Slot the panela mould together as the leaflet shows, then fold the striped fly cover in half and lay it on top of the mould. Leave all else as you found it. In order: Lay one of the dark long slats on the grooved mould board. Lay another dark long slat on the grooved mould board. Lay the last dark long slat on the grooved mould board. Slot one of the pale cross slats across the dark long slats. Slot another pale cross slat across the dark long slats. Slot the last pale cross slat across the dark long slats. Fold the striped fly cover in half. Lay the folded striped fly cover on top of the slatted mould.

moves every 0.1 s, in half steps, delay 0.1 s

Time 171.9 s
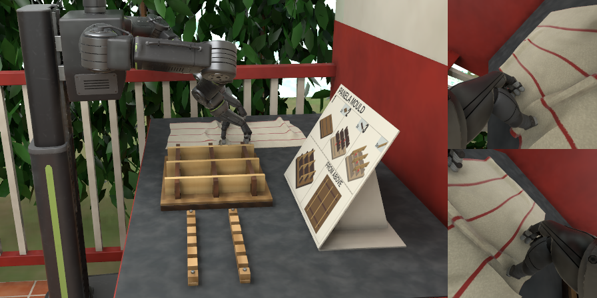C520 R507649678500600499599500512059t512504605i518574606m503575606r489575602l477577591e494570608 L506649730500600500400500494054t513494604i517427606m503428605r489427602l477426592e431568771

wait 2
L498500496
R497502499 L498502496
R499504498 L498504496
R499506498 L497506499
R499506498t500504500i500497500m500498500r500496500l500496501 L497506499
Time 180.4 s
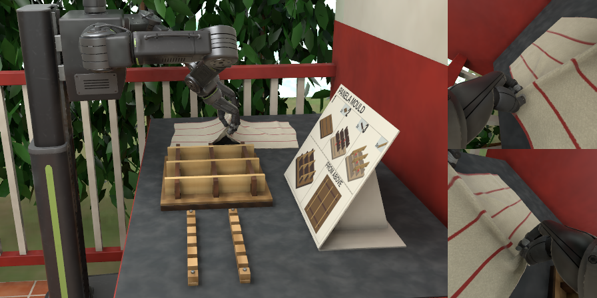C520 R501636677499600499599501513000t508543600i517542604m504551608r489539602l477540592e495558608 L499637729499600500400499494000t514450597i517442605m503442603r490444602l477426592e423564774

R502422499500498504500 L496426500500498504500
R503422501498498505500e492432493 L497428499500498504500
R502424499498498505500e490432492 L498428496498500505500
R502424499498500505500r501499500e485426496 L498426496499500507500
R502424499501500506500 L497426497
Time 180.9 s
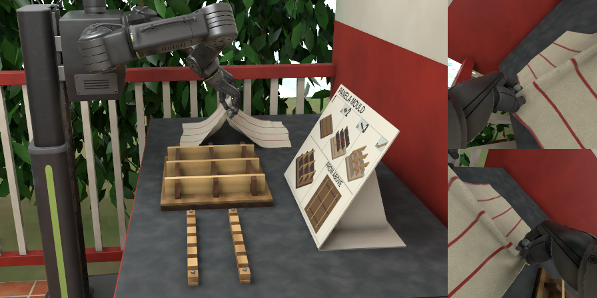C520 R502622677496600499599505513000t508543600i517542604m504551608r489539602l477540592e493543607 L499622729496600500400496493000t514450597i517442605m503442603r490444602l477426592e420559775

R502424499501500506500e484442485 L497426497499498507500
R501428497499498507500 L497430497501498506500
R500436496499498507500 L497438497499498507500
R500448496 L497450499
R498462496500500504500 L497462499500500504500
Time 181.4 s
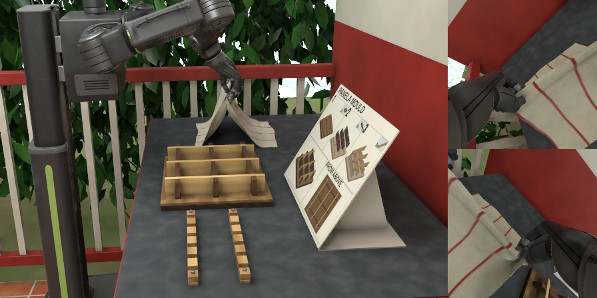C520 R502608677491600499599509514000t508543600i517541604m504551608r490539603l477540592e490534604 L498609729492600499401492492000t514450597i517442605m503442603r490444602l477426592e420556775

R499476498 L497476499
hold
hold
hold
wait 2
R498488496e496486500 L498486496
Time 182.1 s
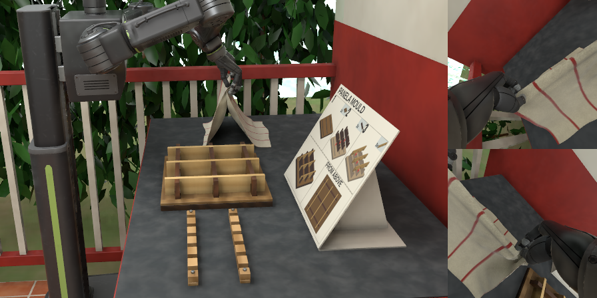C520 R502606678490599498599510514000t508543600i517541604m504551608r490539603l477540592e490533603 L498607730491600499401490493000t514450597i517442605m503442603r490444602l477426592e420555775

R498474496501498502500e489472501 L498472496501498502500
R498454496499498503500e481454498 L499452498499498503500
R498440496 L499436498500498504500
R499430498498500505500 L499426498500500504500
R501424497499500507500e483466486 L498420496499500507500
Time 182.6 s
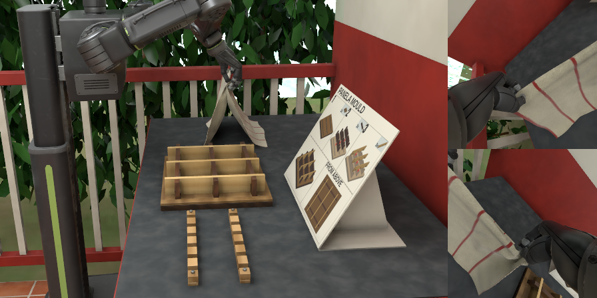C520 R502599677489599498598511515000t508543600i517541604m504551608r490539603l477540592e487526602 L498600730489599499401489492000t514450597i517442605m503442603r490444602l477426592e420552775

R500422496500498509500e478458486 L499418494500498509500e514466491
R497424495500498509500e473452488 L498418492498498510500
R495424489500498509500 L493420485499498512500e517450485
R491428480499498512500e472456478 L486424475499498512500e517444483
R488432470500496513500e470456470 L481430465500498513500
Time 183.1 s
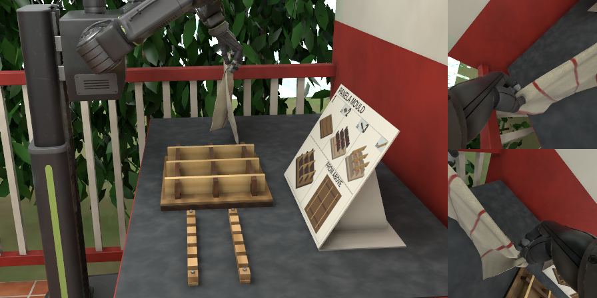C520 R502583676482598497597518515000t508543600i517541604m504551608r490539603l477540592e482517599 L497583728482598498402482491000t514450597i517442605m503442603r490444602l477426592e423545773

R486438460498496514500e466452465 L479438455500496513500e518432476
R484446450498496514500e465456459 L476446447500496513500e518426472
R483452444498496514500e464460455 L474452444500496513500e513422467
R480460439498498514500e466466450 L470462439499496516500e514428465
R479468435499496516500 L468470436499496516500e516432464
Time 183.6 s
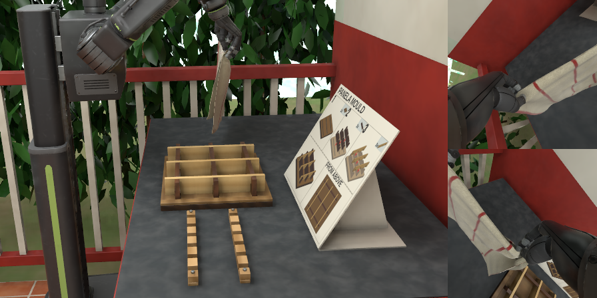C520 R499573669474597496595526518000t508543600i517541604m504551608r490539603l477540592e475509590 L493573720475597497404474489000t514450597i516442605m503442603r490444602l477426592e426531768

R476478430497496517500 L468480431499496516500e517436461
R475482428499496516500e478492438 L469484428498498514500e516436458
R474486426498498514500e472488440 L466486427498498514500e514436454
R473488429498498514500 L464486426498498514500e511436453
R472490429497498512500 L461488430498498514500e508438450
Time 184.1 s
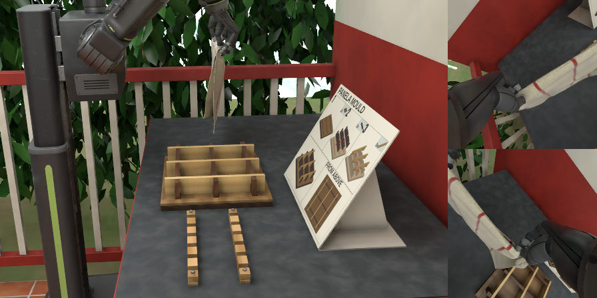C520 R494569655465593495591536519000t508543600i517541604m504551608r490539603l477540592e470506578 L487570706465593495407465487000t514450597i516442605m503442603r490444602l477426592e428519760

R472492429497496512500 L462492432499496512500e508442450
R473492429497498512500 L466494432499496512500
R473492429499498512500e472504440 L468492431498498510500
R476496434498498510500e466498450 L470494435498498510500
R478496442498498510500 L471494443
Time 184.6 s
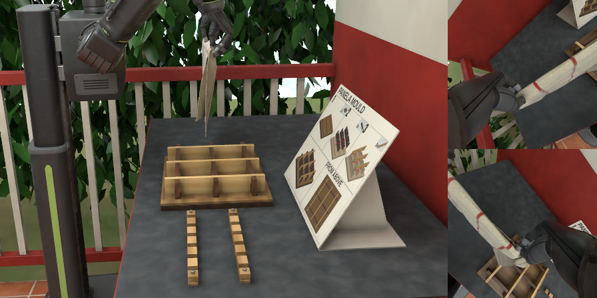C520 R489568642457590493588543520000t507543600i517541604m504551608r490539603l477540592e465507565 L480568693458590494411457486000t514450597i516442605m503442603r490444602l477426592e430509751

R482498456 L474496455499498507500e513480470
R487498467498498505500 L480496467
R491498480 L488498479
hold
R496500495
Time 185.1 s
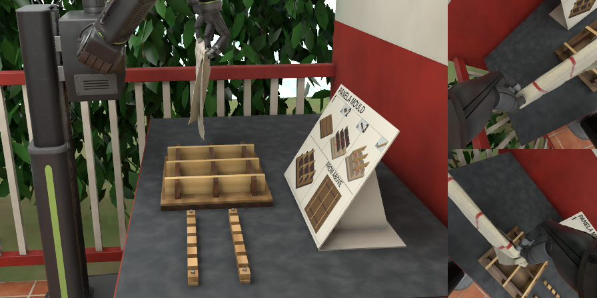C520 R486567634454588492586547521000t507543600i517541604m504551608r490539603l477540592e462508560 L476567685454589493412454485000t514450597i516442605m503442603r490444602l477426592e432506746

hold
hold
hold
hold
hold
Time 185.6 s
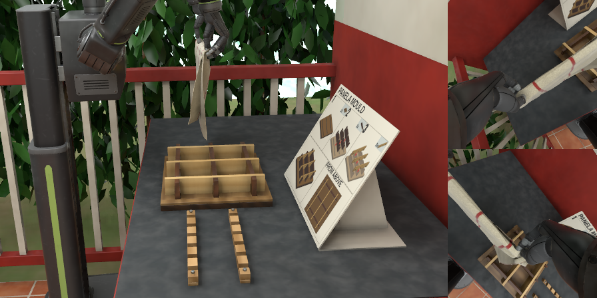C520 R486568634454588491586547521000t507543600i517541604m504551608r490539603l477540592e462508560 L476567685454589493413454485000t514450597i516442605m503442603r490444602l477426592e432506746

hold
hold
hold
hold
hold
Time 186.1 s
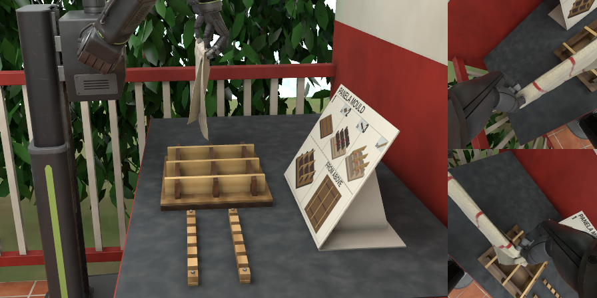C520 R486568634454588491586547521000t507543600i517541604m504551608r490539603l477540592e462508560 L476567685454589493413454485000t514450597i516442605m503442603r490444602l477426592e432506746

hold
B499498500
B494492498
B487483495
B479472493
B472463491
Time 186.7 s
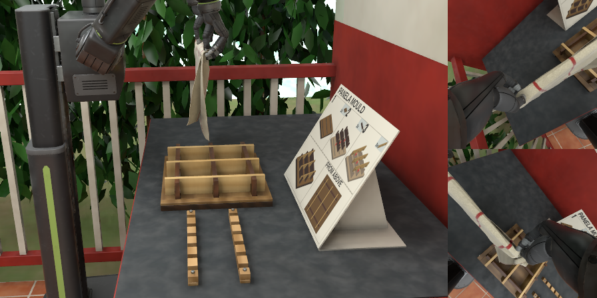C520 R484568629454588491586547520000t507543600i517541604m504551608r490539603l477540592e457508552 L474568681454589493413453486000t514450597i516442605m503442603r490444602l477426592e429506739

B465455489
B461450487
B459447487
B459447486
B460448487
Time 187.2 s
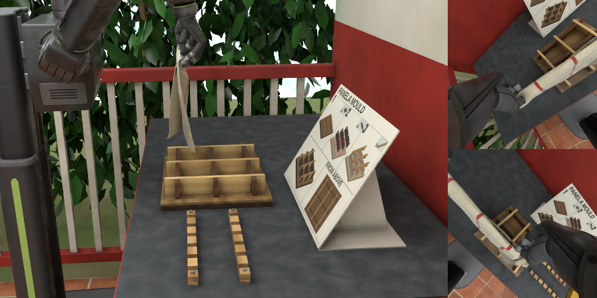C520 R467567597454588494587547517000t507543600i517541604m504551608r490539603l477540592e438508522 L460567649454589495412454490000t514450597i516442605m503443603r490444602l477426592e418506710

B463452488
B468458489
B474466491
B481475494
B489486497
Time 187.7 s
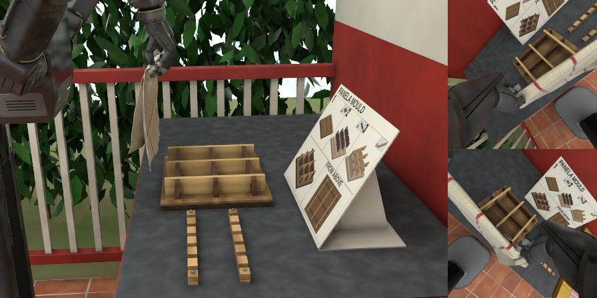C520 R452568570453588496587547513000t507543600i517541604m504551608r490539603l477540592e422508498 L447567622454589497412454493000t514450597i516442605m503443603r490444602l477426592e408507687

hold
hold
hold
hold
hold
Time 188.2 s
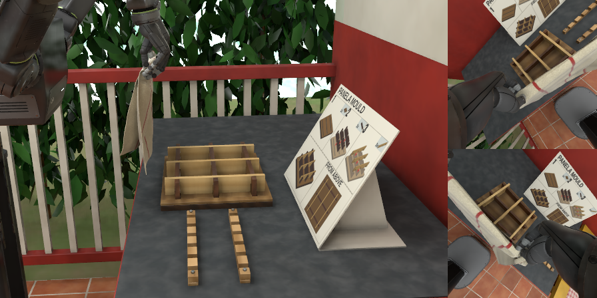C520 R451568569453588496587547513000t507543600i517541604m504551608r490539603l477540592e420508497 L446568621454589497412454494000t514450597i516442605m503443603r490444602l477426592e407506685

hold
R497498499
hold
hold
hold
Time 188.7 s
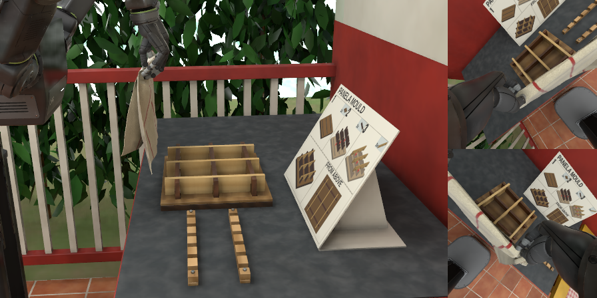C520 R451568568453588496587547513000t507543600i517541604m504551608r490539603l477540592e420508497 L446568620454589497412454494000t514450597i516442605m503442603r490444602l477426592e407506685

hold
hold
hold
hold
hold
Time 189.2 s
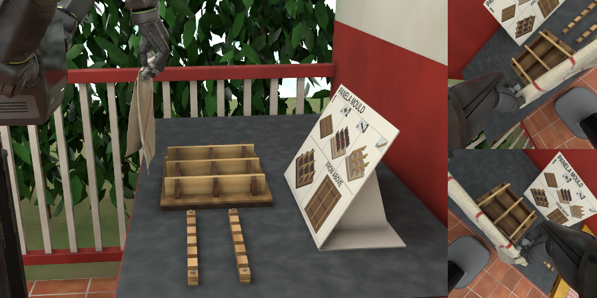C520 R451567568453588496587547513000t507543600i517541604m504551608r490539603l477540592e420508497 L446567620454589497412454494000t514450597i516442605m503442603r490444602l477426592e407506685

hold
hold
hold
hold
hold
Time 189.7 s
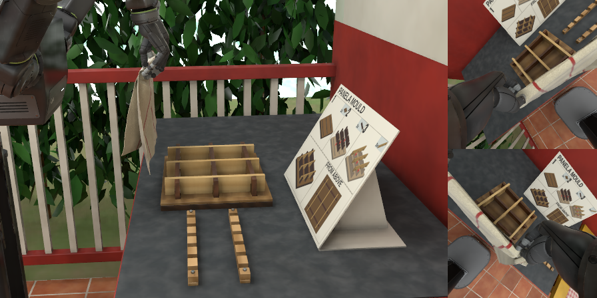C520 R451567568453588496587547513000t507543600i517541604m504551608r490539603l477540592e420508497 L446567620454589497412454494000t514450597i516442605m503443603r490444602l477426592e407506685

hold
hold
hold
hold
hold
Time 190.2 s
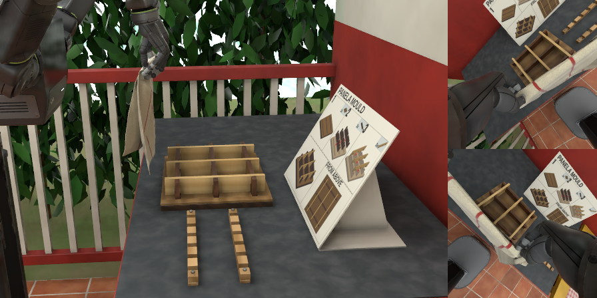C520 R451567568453588496587547513000t507543600i517541604m504551608r490539603l477540592e420508497 L446567620454589497412454494000t514450597i516442605m503442603r490444602l477426592e407506685

hold
R498508501 L498508501
R498520501 L499520503
R502538504 L499538503
R503550505 L500552504
R508560507 L505560506
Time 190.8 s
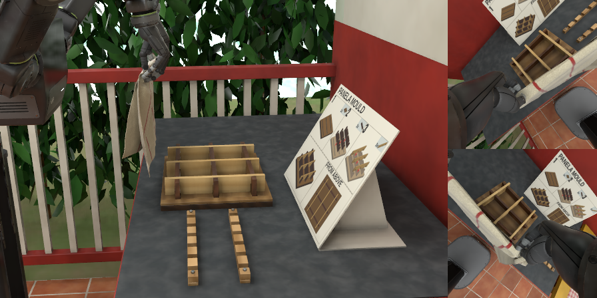C520 R451571568453588496587547513000t507543600i517541604m504551608r490539603l477540592e422510497 L446571620454589497412454493000t514450597i516442605m503443603r490444602l477426592e409508686

R510562508 L510562507
R520558506e530514517 L520558506e526516495
R531552505 L531552505
R541546503 L542544505
R550540503 L548538504
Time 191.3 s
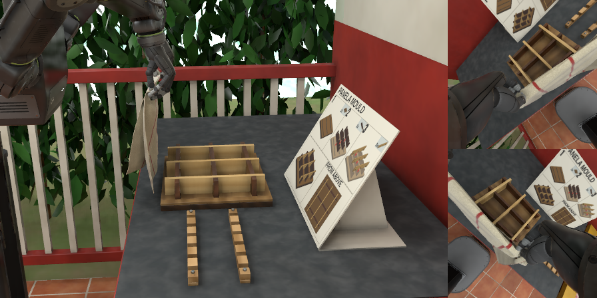C520 R455582570453588496587547513000t507543600i517541604m504551608r490539603l477540592e428513500 L450582621454588497412453494000t514450597i516442605m503443603r490444602l477426592e414511685

R554534503 L553534504
R559528504 L556530503
R560524505e531518523 L558526502
R560524505 L560526501
R559528504 L559526504e536518479
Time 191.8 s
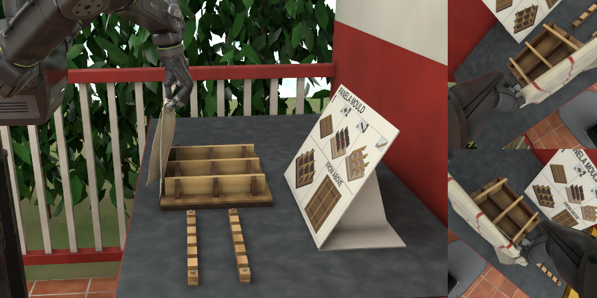C520 R466589571453588496587547513000t507543600i517541604m504551608r490539603l477540592e434517504 L461589622453588497412453494000t514450597i516442605m503443603r490444602l477426592e421515682

R557530504 L558530506
R554532503 L555532505e536532488
R553534504500500500500e533538520 L553534504500500500500e539546493
R553534504e535548514 L553536504
R552536502 L553538504
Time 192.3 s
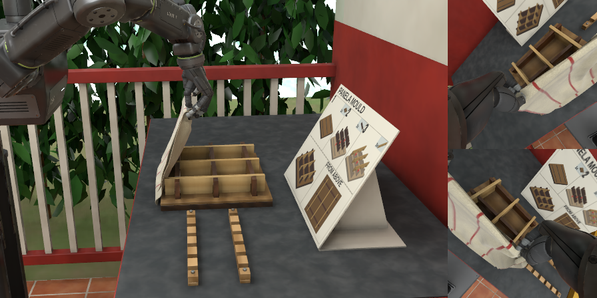C520 R478595571453588496587548513000t507543600i517541604m504551608r490539603l477540592e441523508 L472595623453588497412453494000t514450597i516442605m503443603r490444602l477426592e428522679

R552536502500500500500 L552538502500500500500
R550538503 L549538501
R551540505500500500500 L548538504500500500500
R550540503501500502500 L549540506
R551542501 L550540508499500503500
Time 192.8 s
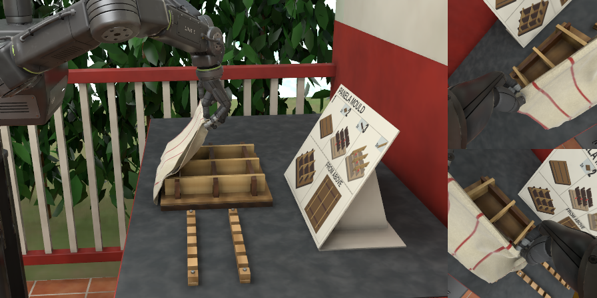C520 R488602572452587495587548513000t507543600i517541604m504551608r490539603l477540592e447531512 L483603623452588497412452494000t514450597i516442605m503443603r490444602l477426592e435528676

R550544499 L552542507
R548546500500500500500 L551542505
R547548502 L549544506
R546548503 L546546505
R544546504500502500500 L545546506
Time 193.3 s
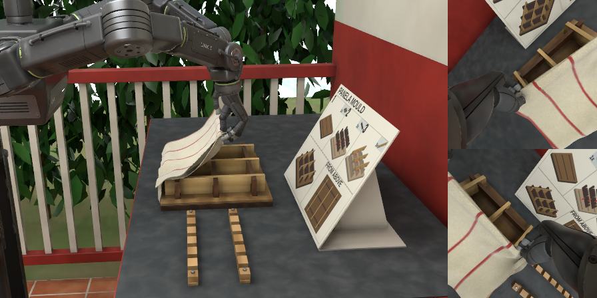C520 R500612572450587496586550513000t507543600i517541604m505551608r490539602l477540592e452539518 L494612625451587497413451494000t514450597i516442605m503443603r490444602l477426592e441537672

R542546505e521544541 L544546504500500500500e528542465
R542546505 L544544504
R537542503 L538542502
R532538503 L532538503
R523530502 L523530502
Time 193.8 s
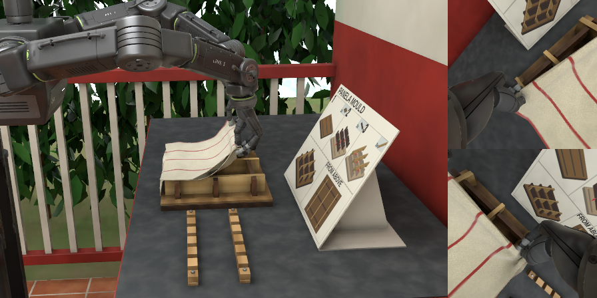C520 R507621573450586496586550513000t507543600i517541604m505551608r490539602l477540592e455547524 L502620625450587497414450494000t514450597i516442605m503443603r490444602l477426592e445545666

R516522501 L516522501
R509512500 L509514500
hold
hold
hold
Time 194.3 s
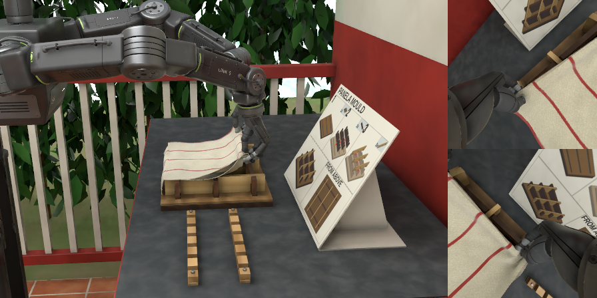C520 R510624573450587496586550512000t507543600i517541604m505551608r490539602l477540592e456550526 L505624625451587497413450494000t514450597i516442605m503443603r490444602l477426592e446548664

hold
hold
hold
L496498502
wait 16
R500500500 L500500500
R504502500 L504502500
R513504499 L512506497
R518506496 L518508496
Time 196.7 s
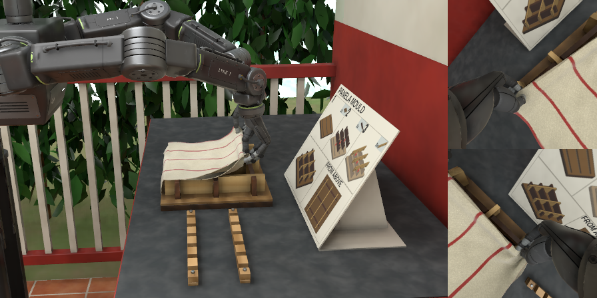C520 R512625574450587496586550513000t507543600i517541604m505551608r490539602l477540592e456551527 L506625625450587497413450494000t514450597i516442605m503443603r490444602l477426592e447549663

R522510494 L522512494
R524512495 L522512494
R521512497 L518512496
R519512498 L516510497
R513510499 L511510499
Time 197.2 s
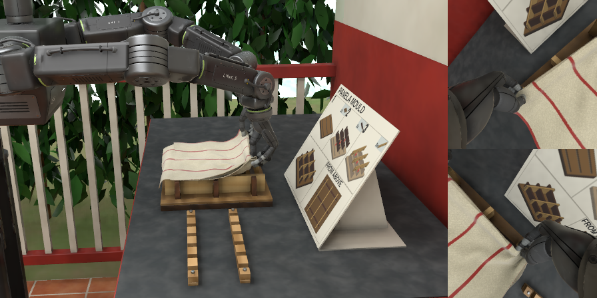C520 R516627573450587496586550513000t507543600i517541604m505551608r490539602l477540592e457556531 L510627625450587497413450494000t514450597i516442605m503443603r490444602l477426592e448553659

R510506498 L509506500e505526487
R504504498 L504504500
hold
hold
hold
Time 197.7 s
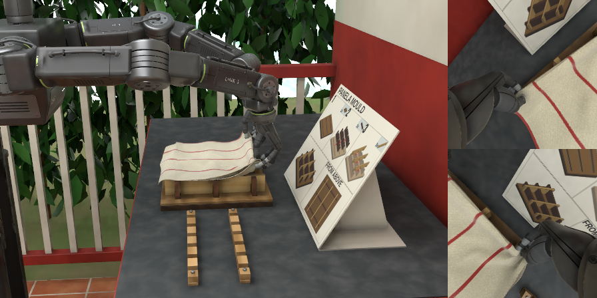C520 R518628573450587496586550513000t507543600i517541604m505551608r490539602l477540592e457558533 L512628625451587497413450494000t514450597i516442605m503443603r490444602l477426592e449556658

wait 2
R497486499 L496486500
R495472498 L494474501
R493452499 L493452499
R491436500 L491436500
R488428499 L487428500
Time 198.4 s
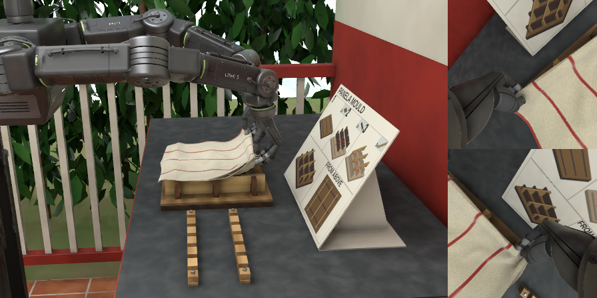C520 R517621573451587496586549512000t507543600i517541604m505551608r490539602l477540592e457554531 L511621624451587497413451494000t514450597i516442605m503443603r490444602l477426592e448552659

R483426497 L482426499
R476428496 L477430498
R471430496 L473430499
R465430496 L467432500e484454518
R463432495 L462432500
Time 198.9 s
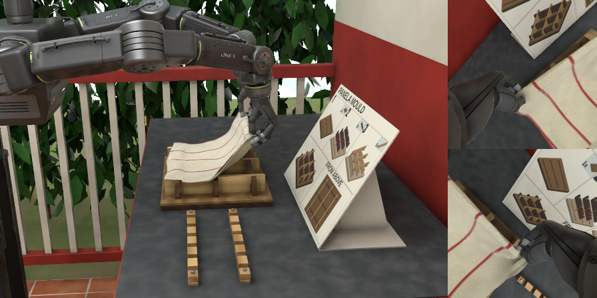C520 R514609572451587496586549512000t507543600i517541604m505551608r490539602l477540592e455545526 L508609624451587497413451494000t514450597i516442605m503443603r490444602l477426592e445544664

R458434495 L457434498
R455436494 L454434497
R452438496 L450436497
R448440498 L447438496
R446442497e476450476 L446442497e473450519
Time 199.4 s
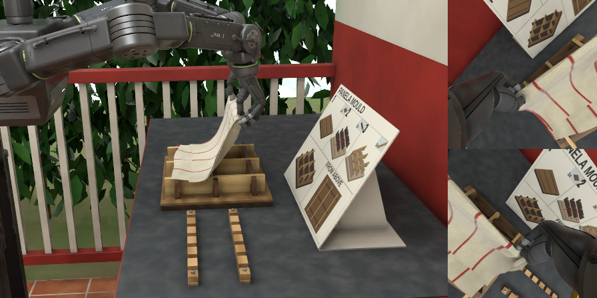C520 R506597571451587496586549512000t507543600i517541604m505551608r490539602l477540592e451537519 L499597624451587497413451494000t514450597i516442605m503443603r490444602l477426592e440534669

R444444497e474442481 L445446495e471444513
R443448496 L444448497
R443450496 L442448498
R443452496 L440450499
R441452496 L440454499e467466520
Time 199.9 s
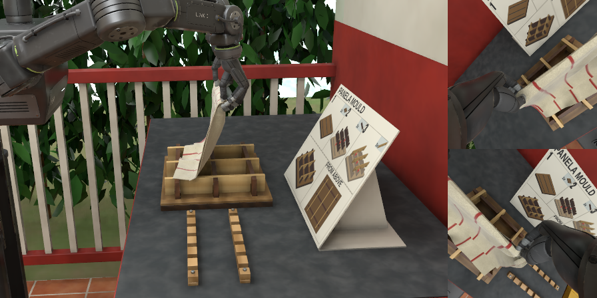C520 R495587571451587496586549512000t507543600i517541604m505551608r490539602l477540592e445527513 L488587623451587497413451494000t514450597i516442605m503443603r490444602l477426592e434525674

R443456496e473468480 L444458497e466460512
R447462496e472464487 L449462495e467456504
R456470496 L458468495
R466476498e480470500 L468476497
hold
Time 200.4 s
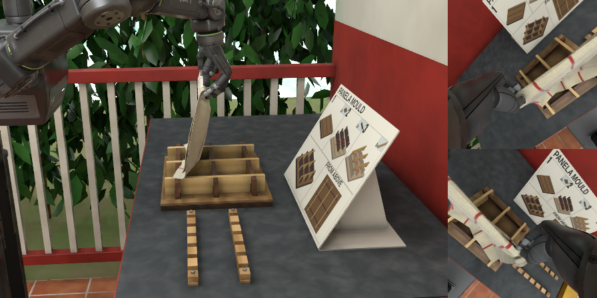C520 R486580570451587496586549512000t507543600i517541604m505551608r490539602l477540592e440520509 L479580622451587497413451494000t514450597i516442605m503443603r490444602l477426592e428517676

hold
hold
L496498500
hold
hold
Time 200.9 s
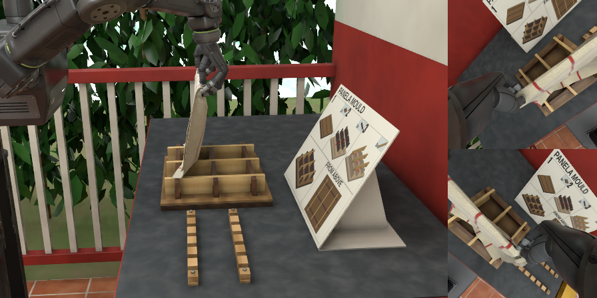C520 R485579570450587496586550512000t507543600i517541604m505551608r490539602l477540592e439519510 L478579622451587497413451494000t514450597i516442605m503443603r490444602l477426592e427517676

hold
hold
hold
hold
hold
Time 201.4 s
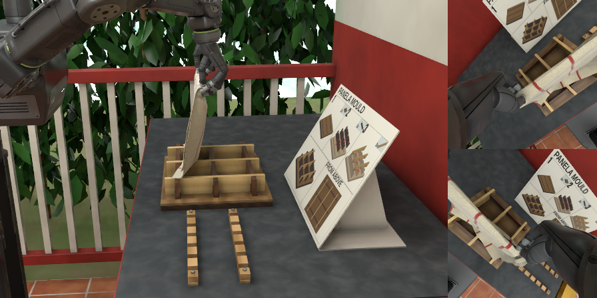C520 R485579570450587496586550512000t507543600i517541604m505551608r490539602l477540592e439519510 L478579622451587497413450494000t514450597i516442605m503443603r490444602l477426592e427517676

hold
hold
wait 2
R496490500 L497490499
R495482498 L497482497
R490468498 L492468497
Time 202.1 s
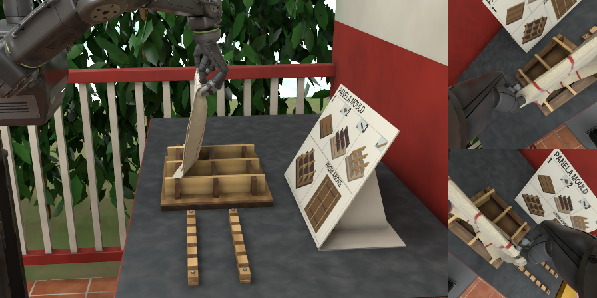C520 R484578570450587496586550512000t507543600i517541604m505551608r490539602l477540592e438518510 L478577622451587497413451494000t514450597i516442605m503443603r490444602l477426592e427517676

R483460497 L488460497e485474492
R477454498e481472502 L479454499e476464487
R471454498e473464504 L472454497
R465460496 L466458498
R459464497 L461462496
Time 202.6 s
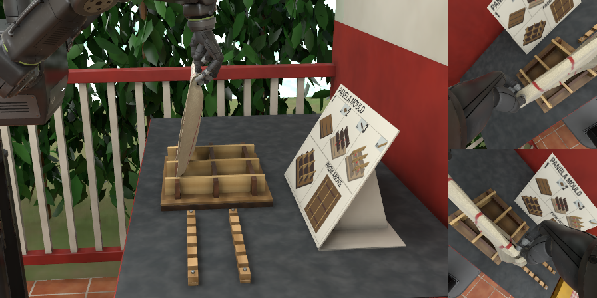C520 R481570570451587496586549512000t507543600i517541604m505551608r490539602l477540592e434513509 L475570622451587497413451494000t514450597i516442605m503443603r490444602l477426592e422511675

R454472497 L454472497
R450478497 L452478496
R447484496e475484483 L448486498
R446488497 L446490497
R450494497 L448494498e475486512
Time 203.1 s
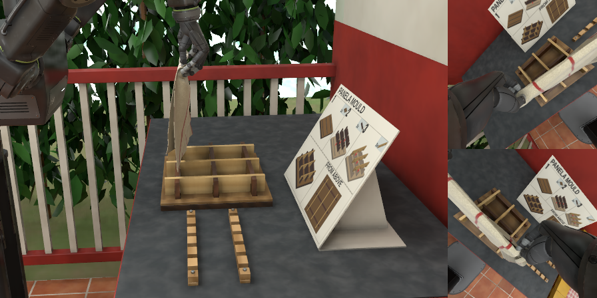C520 R472566569451587496586549512000t507543600i517541604m505551608r490539602l477540592e429510506 L466566621451587497413451494000t514450597i516442605m503443603r490444602l477426592e417508678

R457496498 L455496499
R466498498 L464498499
R475500498 L475498498
R484500499
L491498500
